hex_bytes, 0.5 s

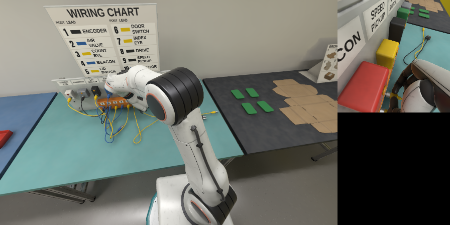R -194 606 592, -30 90 32, 95 30 6, 0, tips 22 52 154, 26 80 156, 9 64 89, -14 61 80, -31 60 72. Base. Head -8 49. Camera 1495, 0 75 66, 100 0 0

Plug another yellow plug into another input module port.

82D7FB81C800800800FF6800800800800800800800800800800800800800800800800800800800800
